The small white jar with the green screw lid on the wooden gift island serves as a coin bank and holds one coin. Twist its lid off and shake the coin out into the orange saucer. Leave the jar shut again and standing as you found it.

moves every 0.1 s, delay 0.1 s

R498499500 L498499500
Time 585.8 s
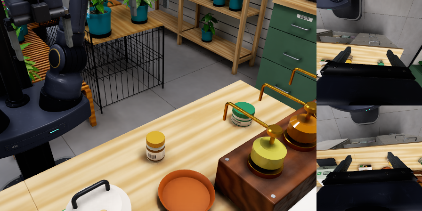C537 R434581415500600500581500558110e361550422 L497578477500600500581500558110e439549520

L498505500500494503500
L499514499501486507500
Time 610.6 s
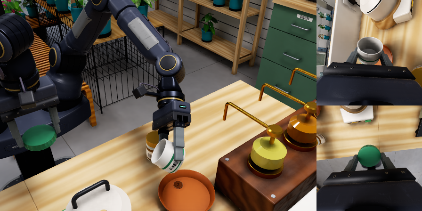C537 R436612372500600500416500445068e361565392 L504625368498555417443568546060e464562477

R514500512499492500500 L449491522494479536500
R521500517499489500500 L445499523493482535500
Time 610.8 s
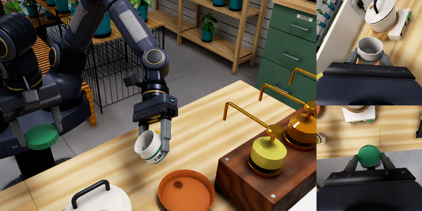C537 R438612373500600500418500443068e362565392 L496623371497552415425555536060e462559480

R524500518500487500500 L443506523493484533500
R526500520500486500500 L445511521494489527500
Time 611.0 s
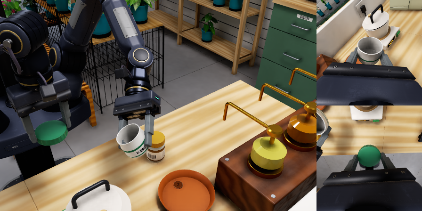C537 R443612376500600500423500436068e366566393 L485624376496547412410536523060e460556488

R527500521500486500500 L450513519495493522500
R529500522500485499500 L455514517495494519500
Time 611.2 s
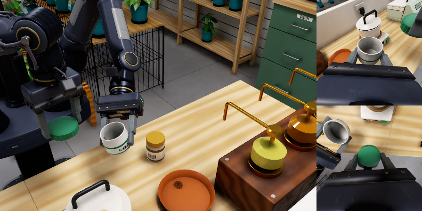C537 R450612382500600500432500426068e374569395 L471627381494541409402516514060e459555495

R529502522500484499500 L461512515496495516500
R524507518500487499500 L472509511497496511500
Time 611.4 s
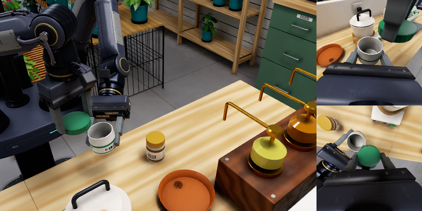C537 R456612386500600500441500419068e380572397 L463630385493538408401505510060e458555495

R514513511500493500500
R505515504500497500500 L497500501
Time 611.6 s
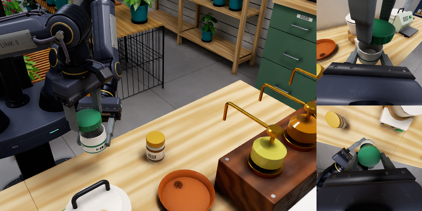C537 R460615389500600500446500416068e384574398 L460631386493536407400500508060e458554495

R500513501
R498509501 L498499500500500500500
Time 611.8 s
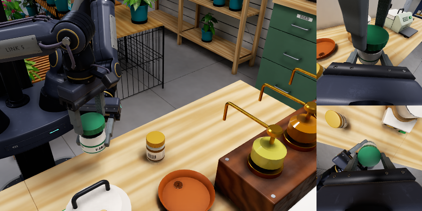C537 R460618389500600500447500415068e384574398 L460631386493536407400500508060e458554495

hold
hold
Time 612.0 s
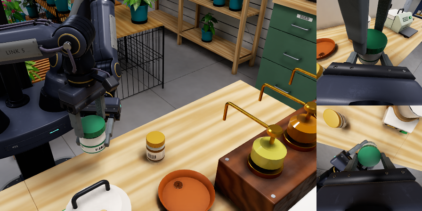C537 R460619389500600500447500415068e383574397 L460631386493536407400500508060e458554495

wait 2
R499501500
R498503500500501500500
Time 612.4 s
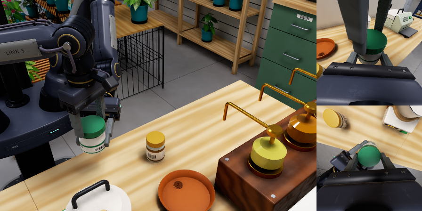C537 R460619389500600500447500415068e383574397 L460631386493536407400500508060e458554495

R498504500500504500500
R498503500500508500500
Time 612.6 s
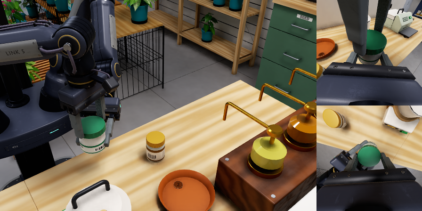C537 R460620389500600500446500416068e383574397 L460631386493536407400500508060e458554495

R499501500500513500500
R499500500500517500500
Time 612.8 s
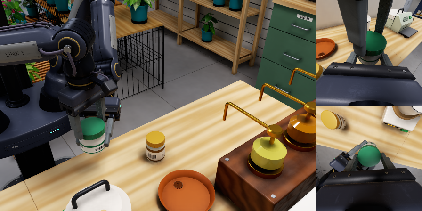C537 R460621389500600500442500418068e383574397 L460631386493536407400500508060e458554495

R499500501500520499500
R499500501500522499500
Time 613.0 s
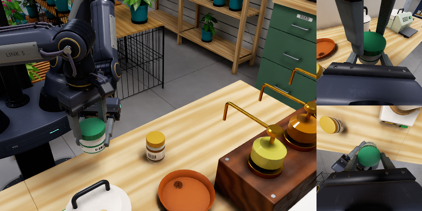C537 R460621389500600500430500428068e383573397 L460631386493536407400500508060e458554495

R498500500500522500500e501501499
R499501500500520500500
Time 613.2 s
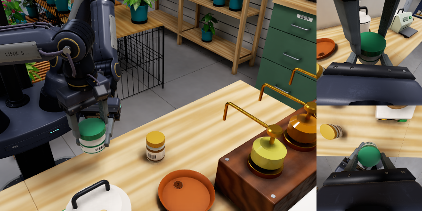C537 R460621389501600500422501437068e382573398 L460631386493536407400500508060e458554495

R499501500500513500500
hold
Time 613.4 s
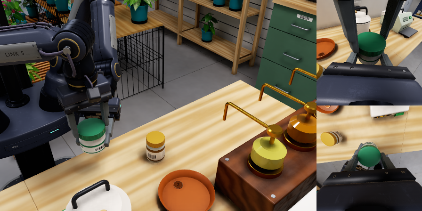C537 R460621389500600500414500449068e382573397 L460631386493536407400500508060e458554495

hold
hold
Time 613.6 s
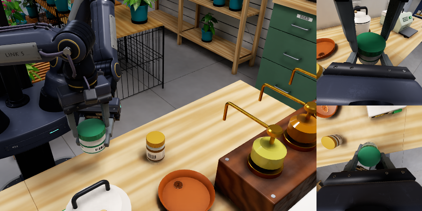C537 R460621389500600500411500454068e382573397 L460631386493536407400500508060e458554495

R499501501
R499503501
R499504500
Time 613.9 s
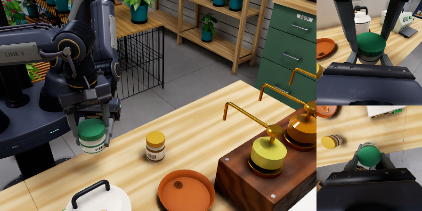C537 R460622389500600500412500453068e382573397 L460631386493536407400500508060e458554495

R499503500500501500500
R498502500500508500500
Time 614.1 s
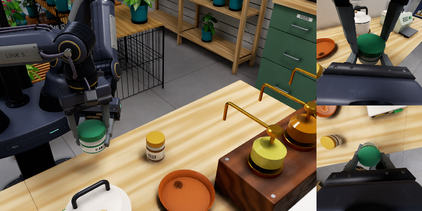C537 R460623389500600500412500453068e382573397 L460631386493536407400500508060e458554495

R499500501500516500500
R499500501500526500500
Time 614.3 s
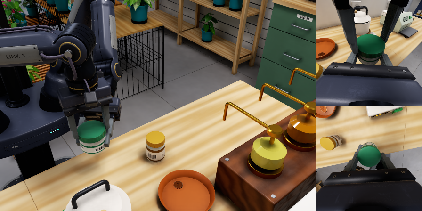C537 R460623389500600500410500457068e382573397 L460632386493536407400500508060e458554495

R499500501500536500500
R499500500500545499500
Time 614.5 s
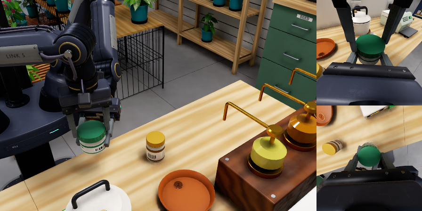C537 R460623389500600500404500473068e383573398 L460631386493536407400500508060e458554495

R499500500499552500500
R499500500499556500500
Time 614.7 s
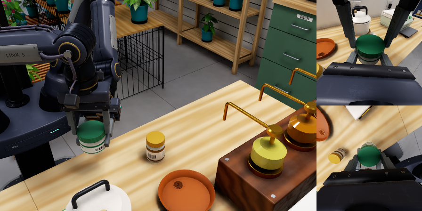C537 R460623389500600500401500513068e383571400 L460631386493536407400501508060e458554495

R499501501500556500500
R499501500500556499500
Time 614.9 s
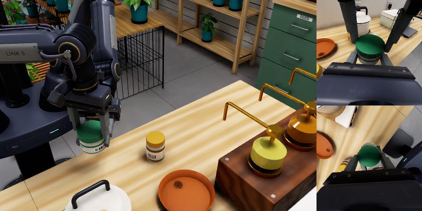C537 R460623389500600500409500542068e383571401 L460631386493536407400500508060e458554495

R499501500500557500500
R499500500499558500500
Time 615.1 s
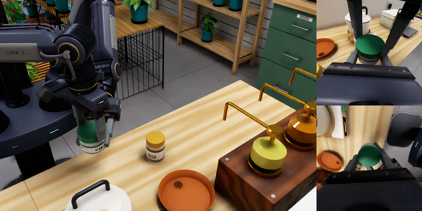C537 R460623389500600501432500574068e383570402 L460631386493536407400500508060e458554495

R499501501499557500500
R499501501499557500500
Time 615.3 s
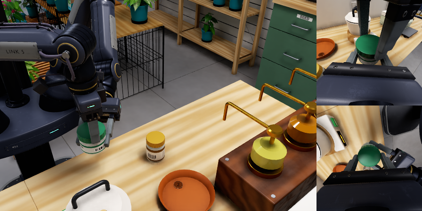C537 R460623389500600500477500597068e383568405 L460631386493536407400500508060e458554495

R499501500500557500500
R499501500500557500500
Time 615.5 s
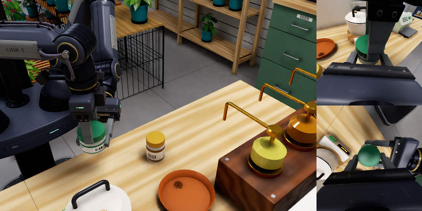C537 R460623389500600500508500600068e383568406 L460631386493536407400500508060e458554495

R499501500500557500500 L499498500500500500500
R499501501500557500500
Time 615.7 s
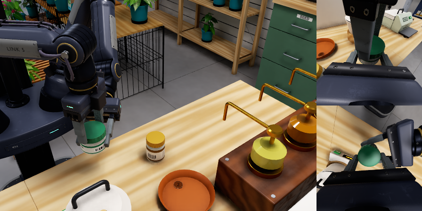C537 R460623389500600500546500589068e384567408 L460631386493536407400500508060e458554495

R499501501500556500500e502499506
R498501501500556500500
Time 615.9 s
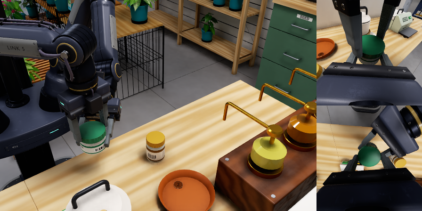C537 R460623389500600500578500563068e384567410 L460631386492536407400500508060e458554495

R498501500500557500500
R499501501500556500500
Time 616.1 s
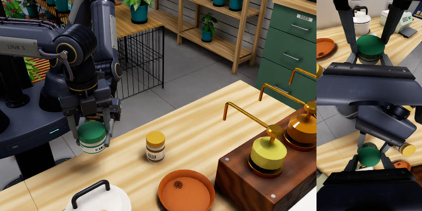C537 R460623389500600500598500518068e384566412 L460631386492536407400500508060e458554495

R499501501500556500500
R499501501500551500500
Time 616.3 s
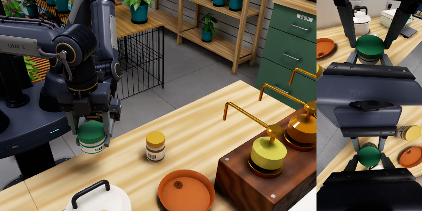C537 R460623389500600500598500479068e385566414 L460631386492536407400500508060e458554495

R499501501500545500500 L499499501
R499501501500538500500
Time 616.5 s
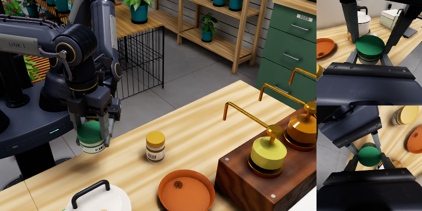C537 R460624389500600500588499453068e385565415 L460631386493536407400500508060e458554495

R499501501500532500500
R498501500500527500500
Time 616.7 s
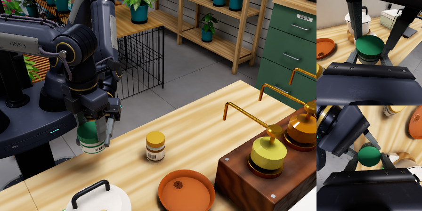C537 R460624389500600499568499427068e386565417 L460631386492536407400500508060e458555495

R499501500501524500500
R499500500501520500500
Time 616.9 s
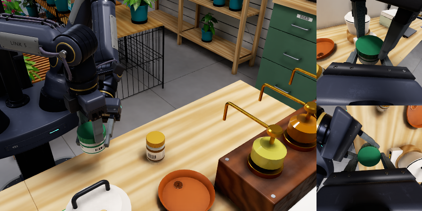C537 R460624389500600499554500416068e387565418 L460632386491536407400500509060e459555495

R499500501500517500500
R499500501500512499500
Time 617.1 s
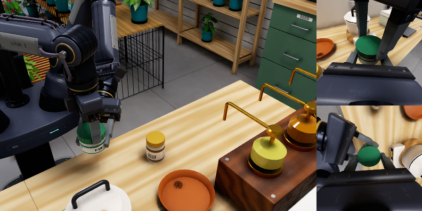C537 R460624389500600500546500411068e387565418 L460632386491536407400500510060e459555495

hold
hold
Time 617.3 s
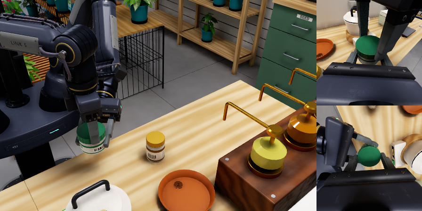C537 R460624389500600500540500408068e387565418 L460632386490536407401500511060e459555495

R500500500500503500514
hold
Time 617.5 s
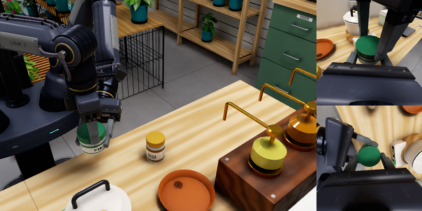C537 R460624389500600500539500408068e387565418 L460632386490536407401500511060e459555495

hold
hold
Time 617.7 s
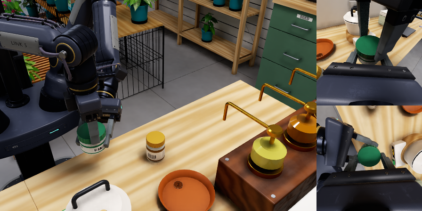C537 R460624389500600500539500408076e387565418 L460631386491536407400500510060e458555495

hold
hold
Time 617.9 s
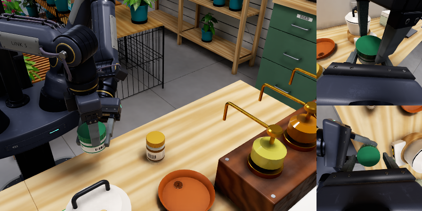C537 R460624389500600500537500407082e387565418 L460631386493536407400500508060e458554495

hold
hold
R499498501
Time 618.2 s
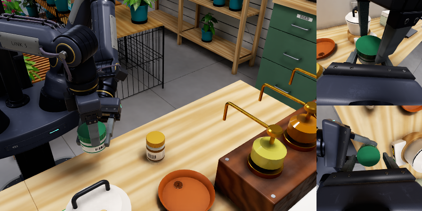C537 R460624389500600500537500407082e387565418 L460631386493536407400500508060e458554495

R499491501
R498483501
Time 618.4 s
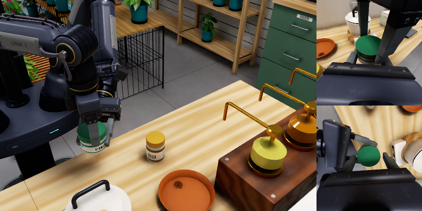C537 R460623389500600500537500407082e387565418 L460631386493536407400500508060e458554495

R496474499
R493470496 L500497501500499500500
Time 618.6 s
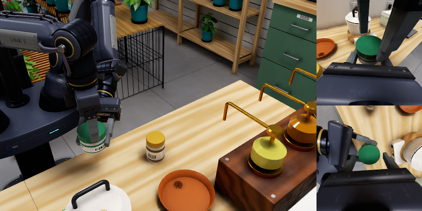C537 R460618389500600500537500407082e387565418 L460631386493536407400500508060e458554495

R482471488 L508487504500497500500
R470474480500500500528 L517477508500496500500
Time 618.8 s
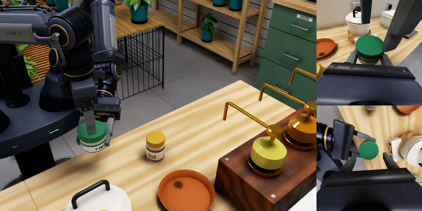C537 R457612387500600500537500407082e386564418 L461630386494536407400500506060e457554497

R463478475 L532475515500495500500
R464483476 L544482520500495500500
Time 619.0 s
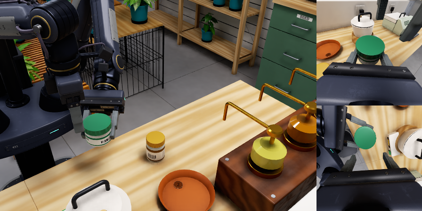C537 R450607382500600500537500407084e380561416 L467624389497536407400500503060e455553502

R469487478 L555489524500495500500
R474489482 L559494526500496500500
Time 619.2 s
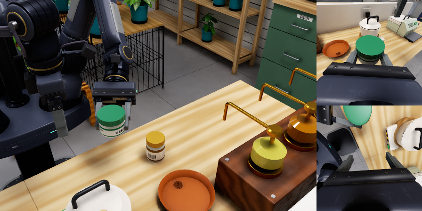C537 R443604377500600500537500407110e375559415 L479622394501536407400500499060e454553505

R485493490 L560498527500496500500
R493497497 L561499528500496500500
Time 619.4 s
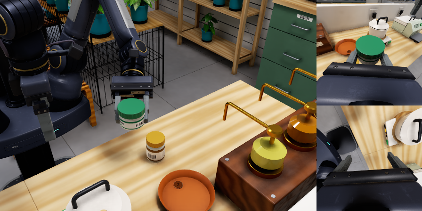C537 R440603374500600500537500407110e374558414 L488621398502536407400500497060e454553506

L561500528500496500500
L561500528500496500500
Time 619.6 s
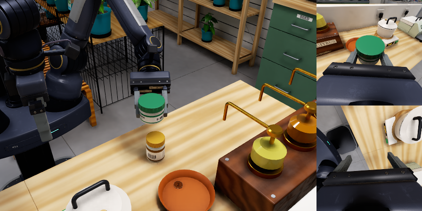C537 R440603374500600500537500407110e373558414 L501621404505536407400499494060e456553506

L562499528500496499500
L561499527500496499500
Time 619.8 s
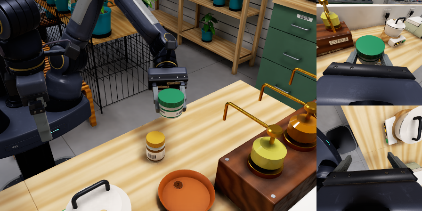C537 R440603374500600500537500407110e373558414 L517621411508536407400500491060e461556505

L560499527500496500500
L560499527500496500500
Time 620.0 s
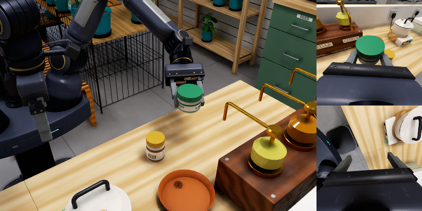C537 R440603374500600500537500407110e373558414 L527621415510536407401500489060e463557504

L561499528500496499500
L559500527500496499500
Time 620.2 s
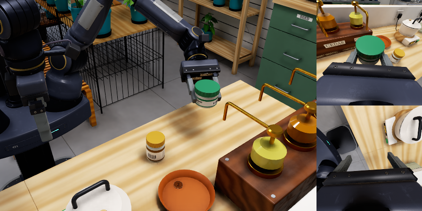C537 R440603374500600500537500407110e373558414 L543621422513536408401500486060e471563502

L557505526499496500500
L554512525499495500500
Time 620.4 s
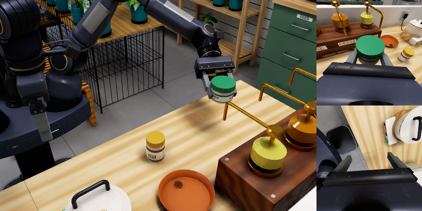C537 R440603374500600500537500407110e373558414 L555622428515536408401500484060e477568501

L545524520499496500500
L533534515500496499500
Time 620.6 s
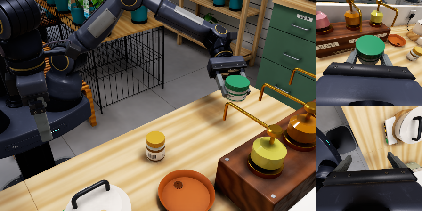C537 R440603374500600500537500407110e373558414 L565627432517536408402499481060e484575500

L519543509500497499500
L508546504500497499500
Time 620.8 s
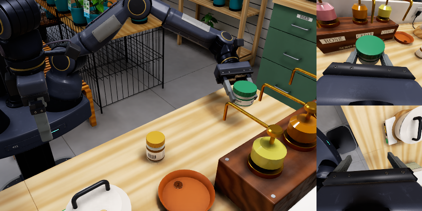C537 R440603374500600500537500407110e373558414 L570636434519536409402500479060e488581500

L502542501
L500534501
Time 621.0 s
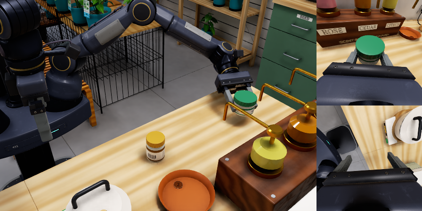C537 R440603374500600500537500407110e373558414 L571645434521536409403500478060e491586500

L499522501
L499511501
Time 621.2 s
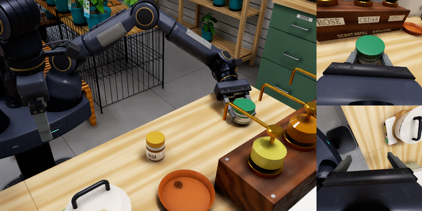C537 R440603374500600500537500407110e373558414 L571650435521536409403500478060e492587500

L499503500
L499500500
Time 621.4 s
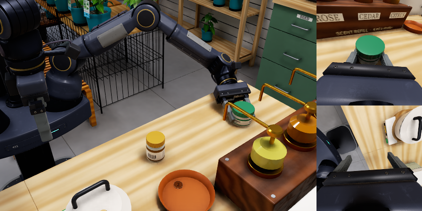C537 R440603374500600500537500407110e373558414 L571652435521536409403500478060e493589500

hold
hold
L498498500500500500524
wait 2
